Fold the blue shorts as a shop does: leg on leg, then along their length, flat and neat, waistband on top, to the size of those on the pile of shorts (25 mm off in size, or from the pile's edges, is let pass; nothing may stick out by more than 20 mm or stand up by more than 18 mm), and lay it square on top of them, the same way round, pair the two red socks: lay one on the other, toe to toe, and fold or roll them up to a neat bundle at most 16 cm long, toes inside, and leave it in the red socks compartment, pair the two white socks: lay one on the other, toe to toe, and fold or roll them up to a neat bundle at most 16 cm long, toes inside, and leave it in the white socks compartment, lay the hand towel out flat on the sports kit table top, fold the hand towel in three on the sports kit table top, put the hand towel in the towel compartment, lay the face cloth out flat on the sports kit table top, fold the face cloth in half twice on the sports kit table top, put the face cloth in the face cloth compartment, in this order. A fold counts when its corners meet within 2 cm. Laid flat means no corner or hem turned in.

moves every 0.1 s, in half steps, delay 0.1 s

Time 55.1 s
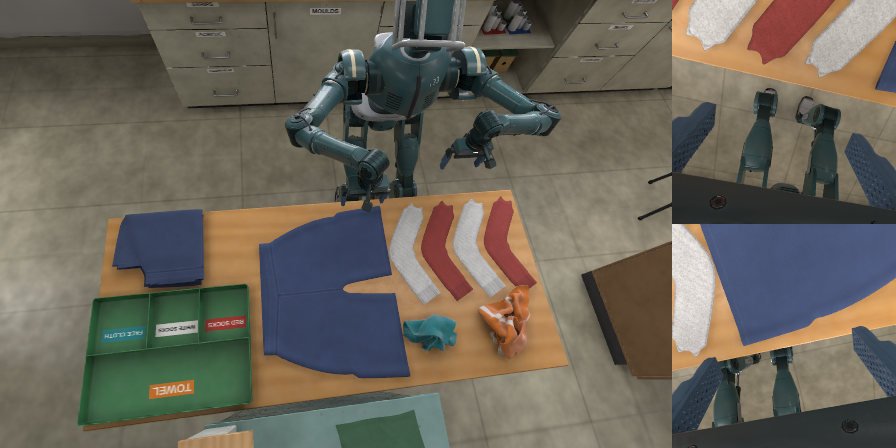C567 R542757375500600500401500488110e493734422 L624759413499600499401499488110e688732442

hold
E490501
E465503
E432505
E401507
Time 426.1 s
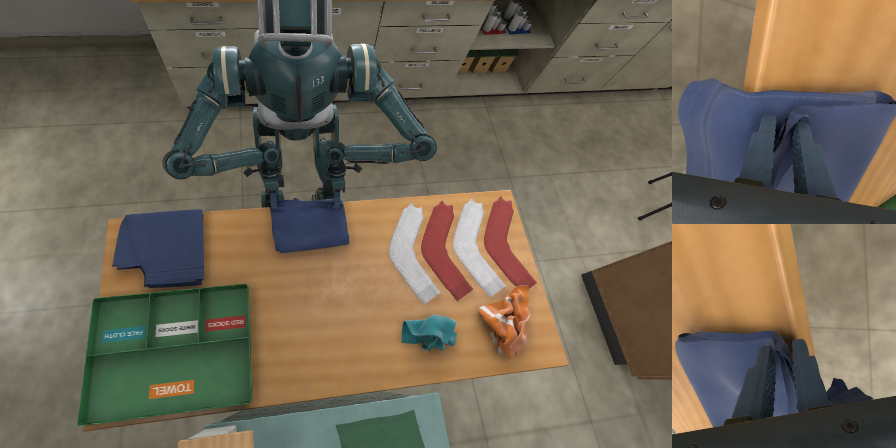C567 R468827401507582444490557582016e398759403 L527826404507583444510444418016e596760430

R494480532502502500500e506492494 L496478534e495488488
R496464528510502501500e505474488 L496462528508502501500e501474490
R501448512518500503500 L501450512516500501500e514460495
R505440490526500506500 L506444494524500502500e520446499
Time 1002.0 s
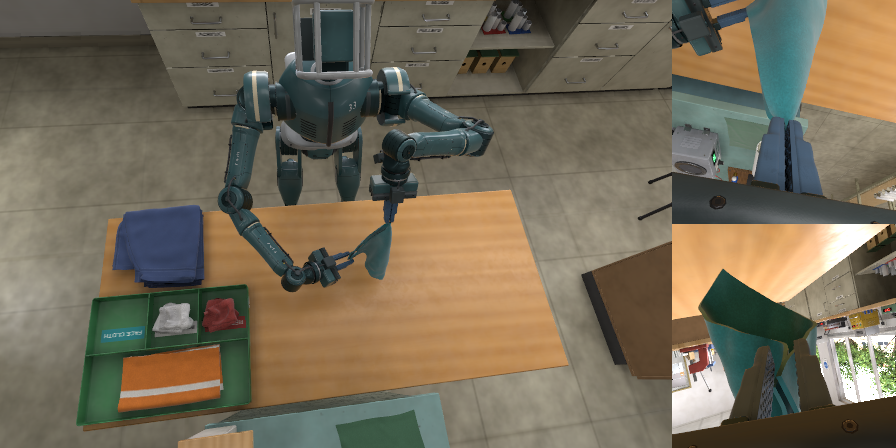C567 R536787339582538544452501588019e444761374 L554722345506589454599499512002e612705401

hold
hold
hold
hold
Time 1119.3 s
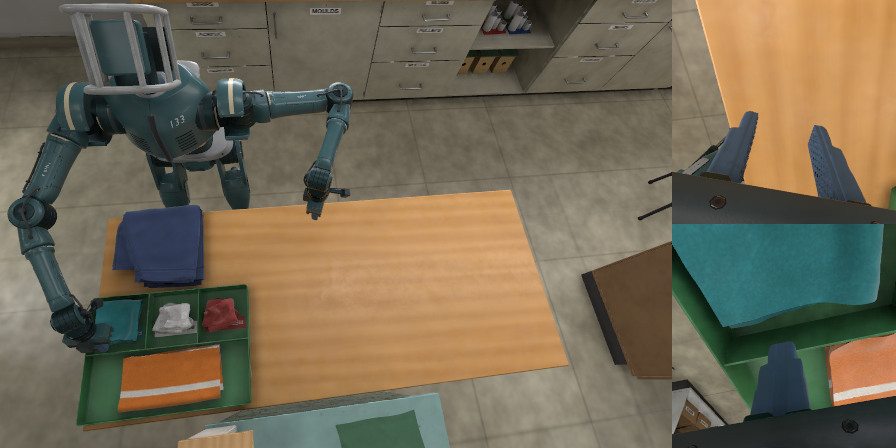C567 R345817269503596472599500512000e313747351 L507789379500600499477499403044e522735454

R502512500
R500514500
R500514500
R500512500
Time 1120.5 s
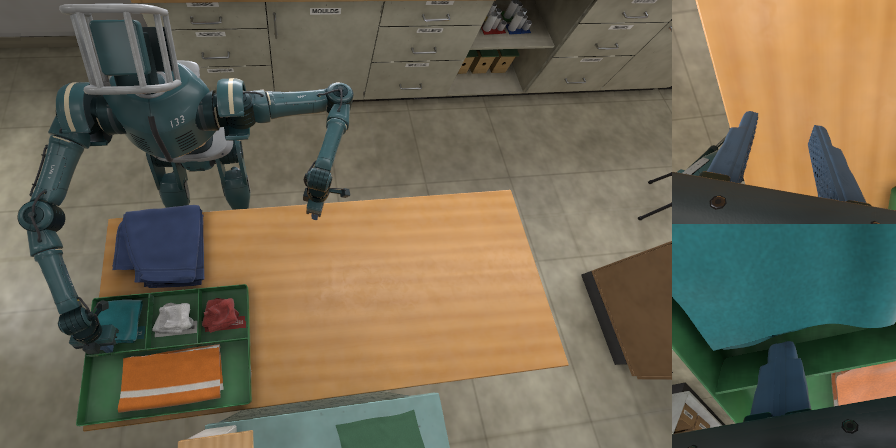C567 R346825268503596472599500512000e317751351 L507789379500600499477499403044e522735454

R498512500
R496512500
R496508500
R496504502
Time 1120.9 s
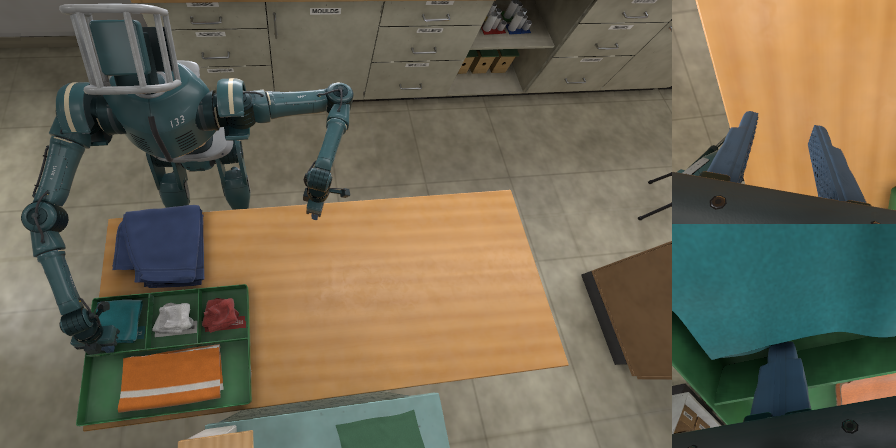C567 R345827268503596472599501512000e318752351 L507789379500600499477499403044e522735454

R492500501
R488500499
R488500499
R490500501
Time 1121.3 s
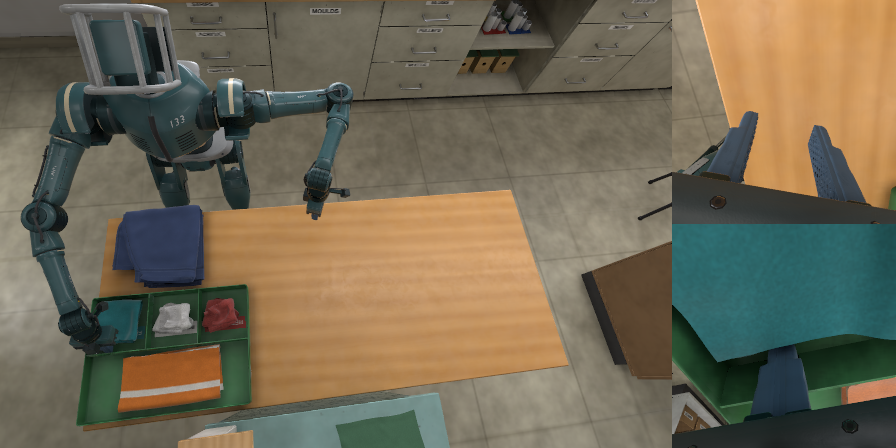C567 R344828268503596472599501512000e317753351 L507789380500600499477499403044e522735454

R490498501
R488498499
R488500499
R488502501
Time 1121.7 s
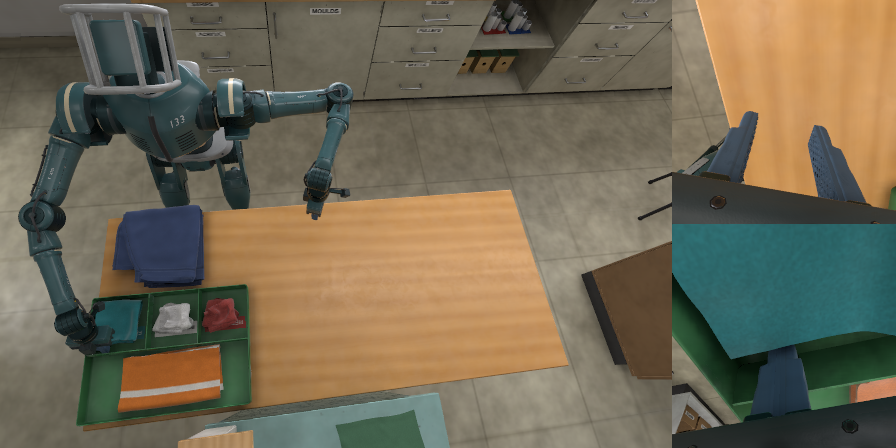C567 R342827268503596472599501512000e316753352 L507789379500600499477499403044e522735454

R488502501
R490500503
R489502505
R489500505
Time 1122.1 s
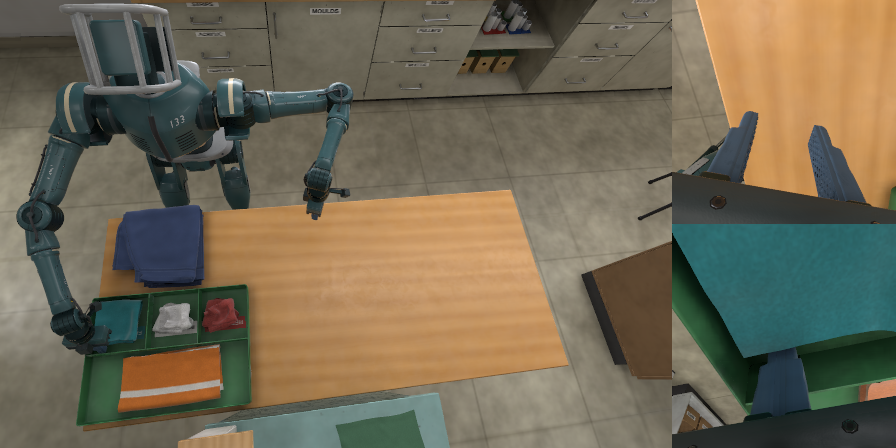C567 R339828268503596472599500512000e314753352 L507789379500600499477499403044e522735454

R491500507
R493498509
R495500509
R497500506
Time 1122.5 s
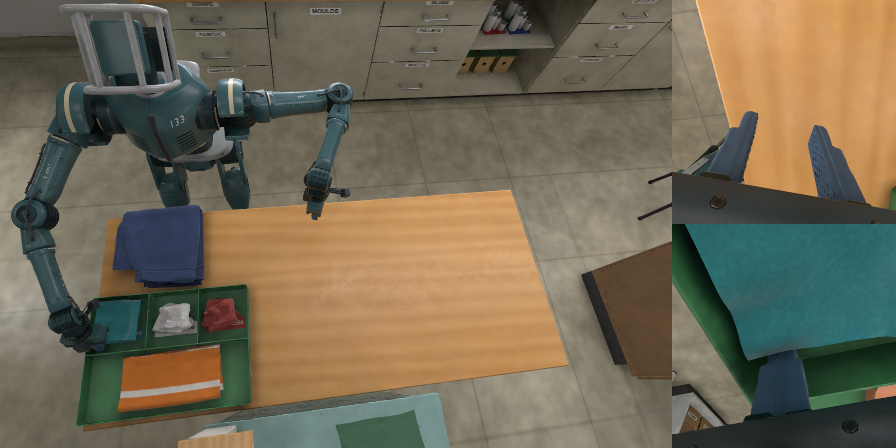C567 R337828270503596472599500512000e311752353 L507789379500600499477499403044e522735454

hold
hold
R503498492
R506494487500500498500
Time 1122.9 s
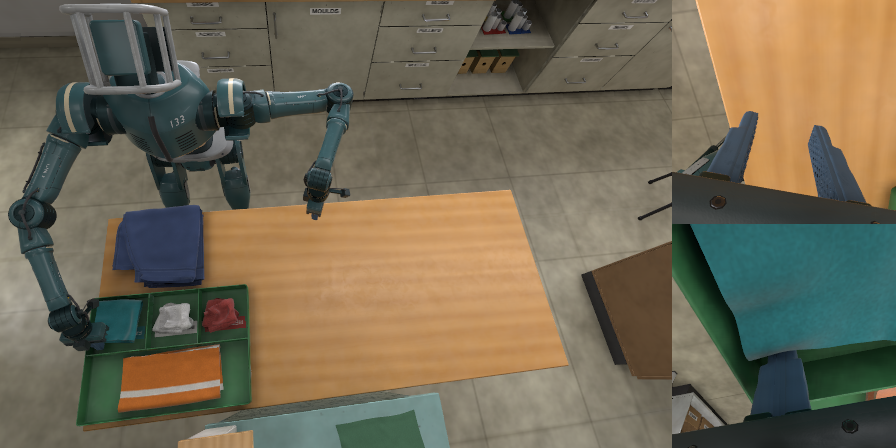C567 R337828271503596472599501512000e309752353 L507789379500600499477499403044e522735454

R508490487
R505488493
R504480498
R504474500
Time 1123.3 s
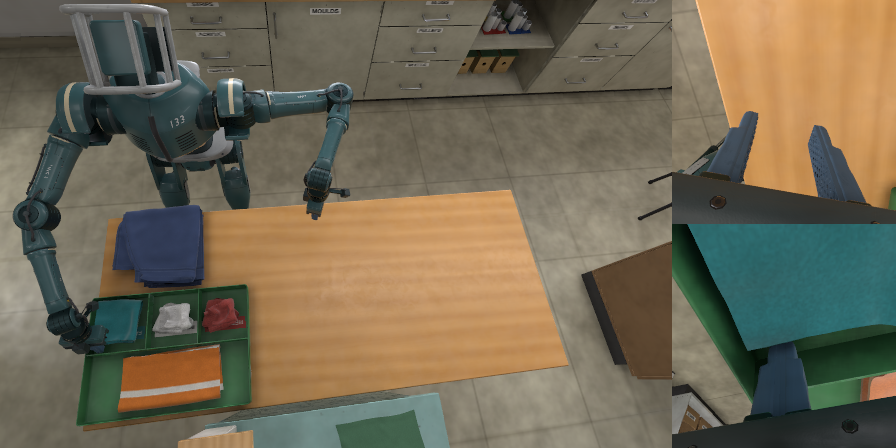C567 R338826268504596472599500512000e313752352 L507789379500600499477499403044e522735454

R504468500
R504468498
R502474500
R504478502502502500500
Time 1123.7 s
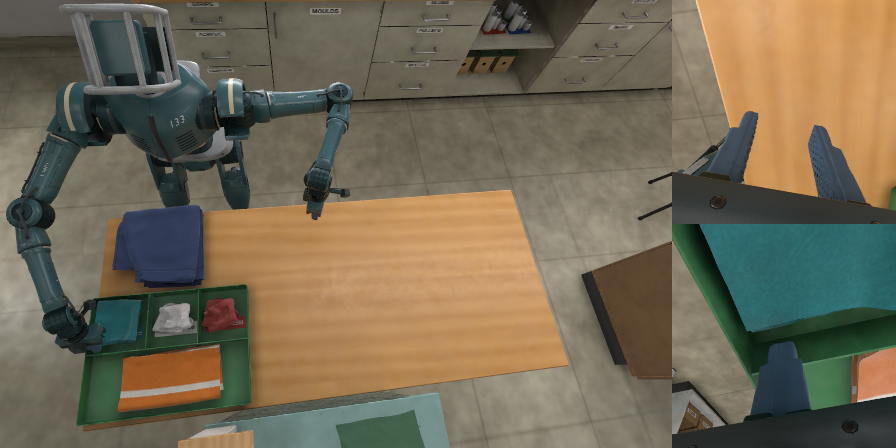C567 R339820268504596472599500512000e310748352 L507789379500600499477499403044e522735454

R505480509504502500500
R511482513504500500500
R512484516504500500500
R516486518504500500500
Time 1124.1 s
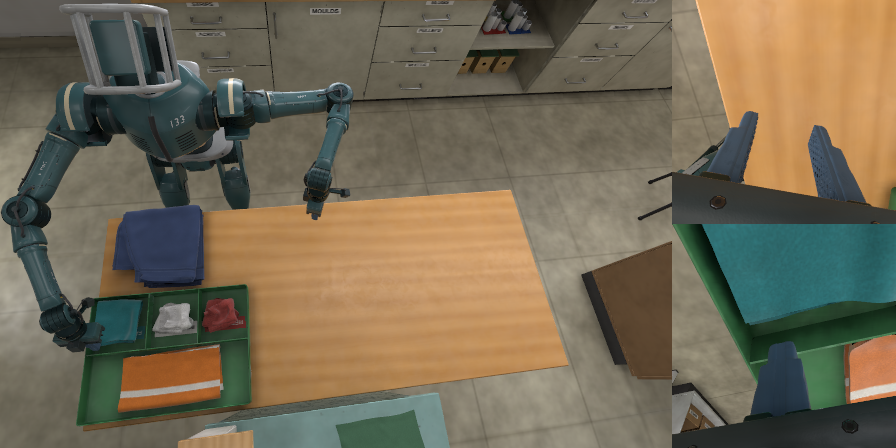C567 R340815270503597474599500511000e309746352 L507789379500600499477499403044e522735454

R514486520
R510488519504500500500
R508490515
R509494509
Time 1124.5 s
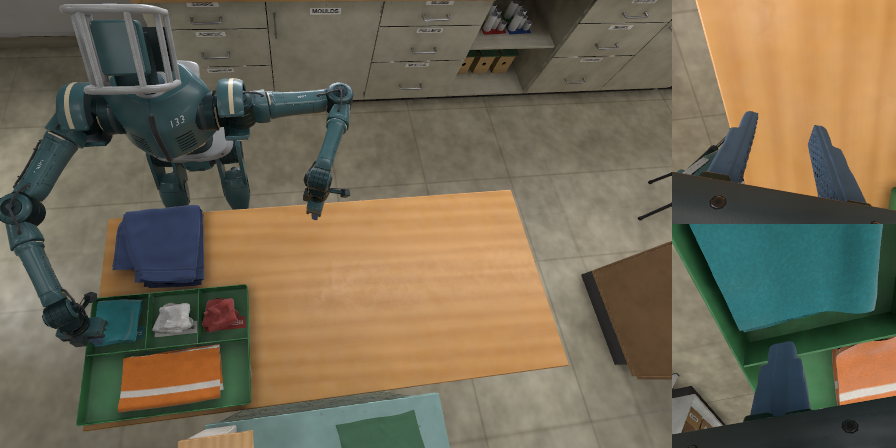C567 R343812274503597476599500511000e307744352 L507789380500600499477499403044e522735454

hold
R500500502
hold
hold
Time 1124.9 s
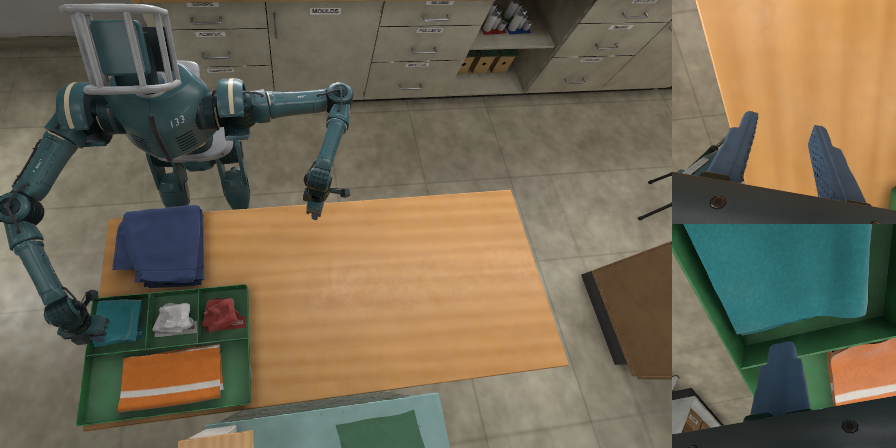C567 R344812275503597477599500511000e306743353 L507789379500600499477499403044e522735454

R506502503502500500540
R511504505502500500540
R517508508502498500540
R517512508502498500540
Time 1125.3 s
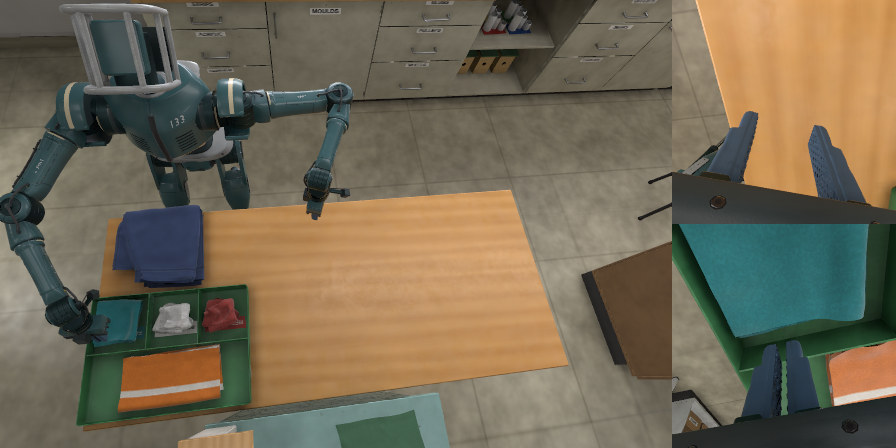C567 R345812276503597478599500511011e307743352 L507789379500600499477499403044e522735454

R517512506504500500540
R516512504504500502540
R514512504502500502538
R512514503502500500500
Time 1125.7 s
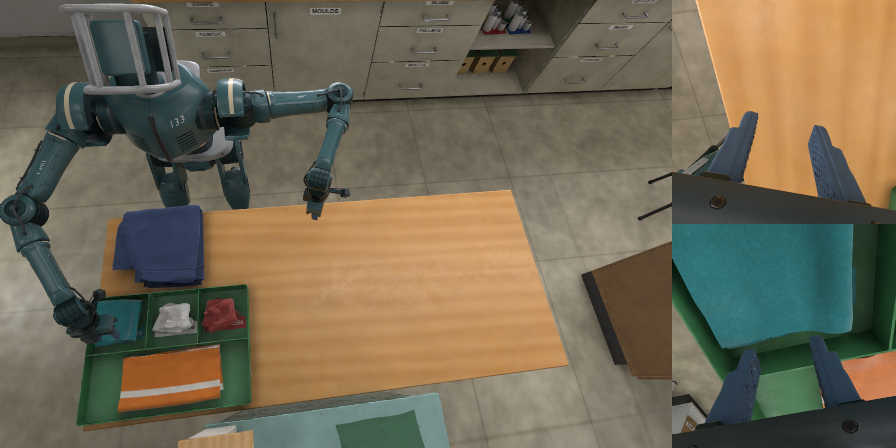C567 R348814277502598480599500512047e310745352 L507789379500600499477499403044e522735454

R508516503502500500500
R508518501504500500500
R506518501
R506518501
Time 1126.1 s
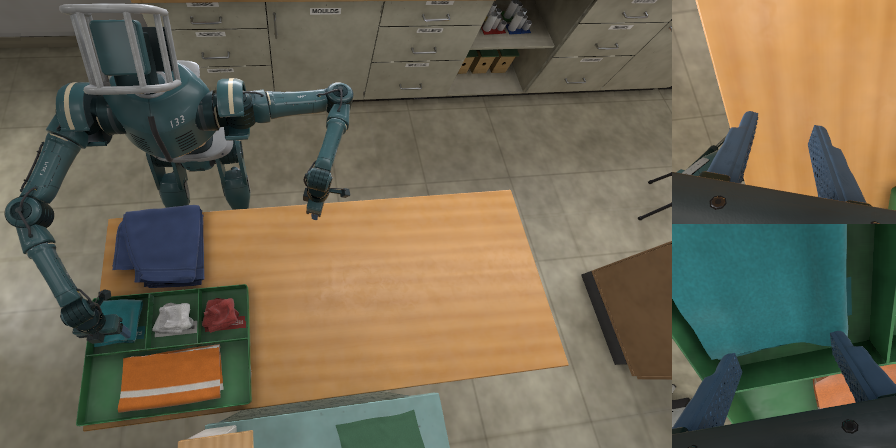C567 R350818277502598482599501512076e312746351 L507789379500600499477499403044e522735454

R504518500
R506520501
R506520501
R504516500
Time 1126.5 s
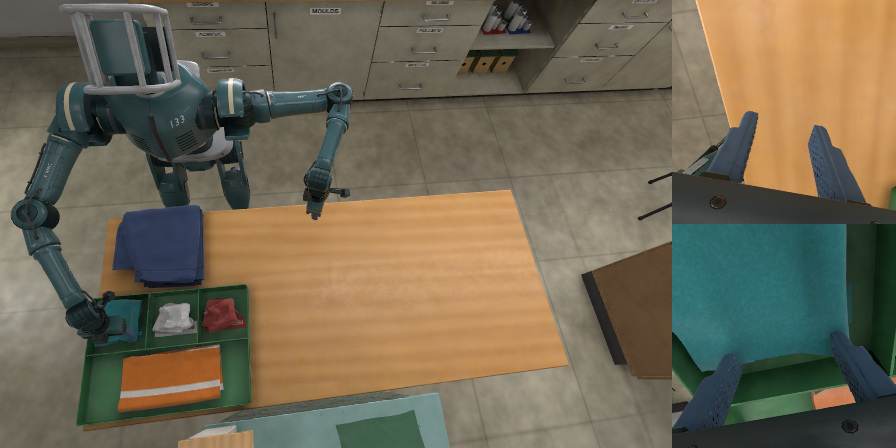C567 R351822278502598482599500512076e315748351 L507789379500600499477499403044e522735454

R502512500
R502508500
R502506500
hold
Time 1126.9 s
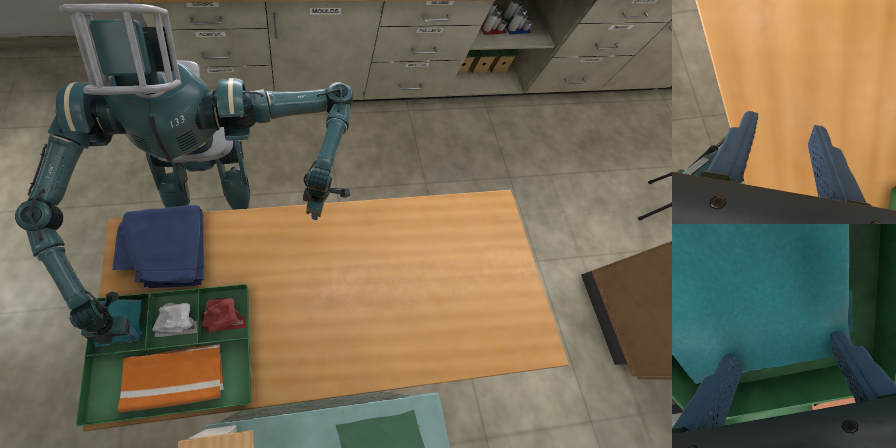C567 R352824278502598482599501512076e316750351 L507789379500600499477499403044e522735454

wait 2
R500502500
R500504500
R500506500
R500508500
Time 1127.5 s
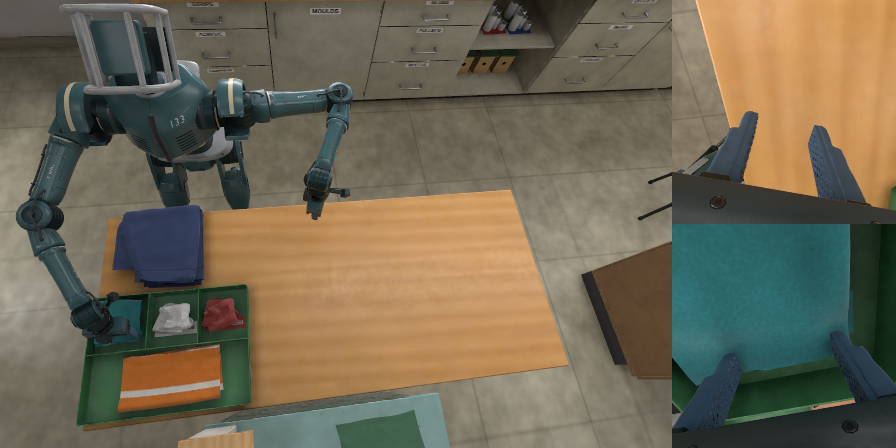C567 R352825278502598482599501512076e316750351 L507789380500600499477499403044e522735454

R500508500
hold
R500506500
hold
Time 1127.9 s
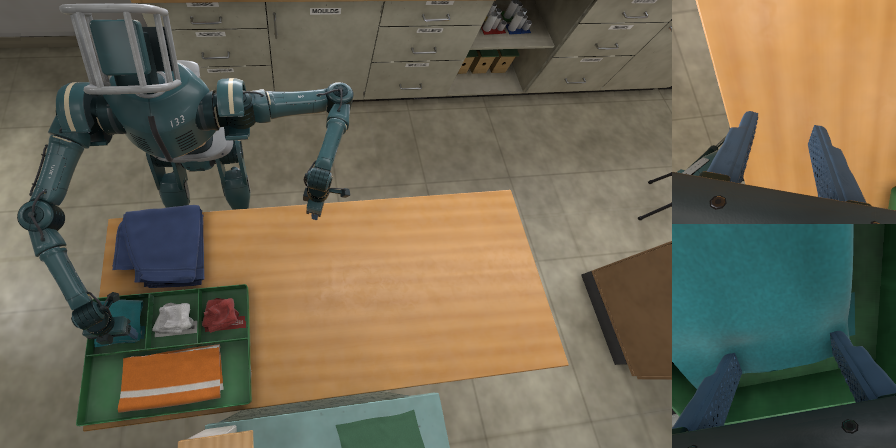C567 R352826278501598482599501512076e317751351 L507789380500600499477499403044e522735454

R500506500
R500508500
hold
hold
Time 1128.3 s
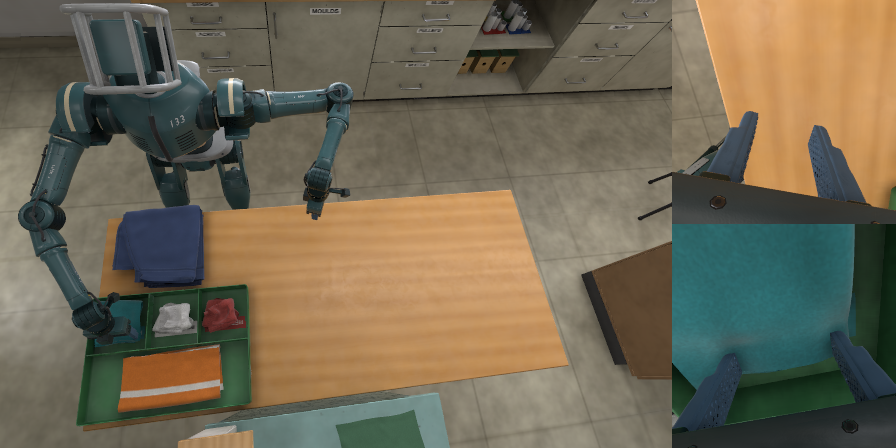C567 R352826278501598482599501512076e317751351 L507789380500600499477499403044e522735454

hold
R500506498
R500504496
R501504494
R501506492
R501506492
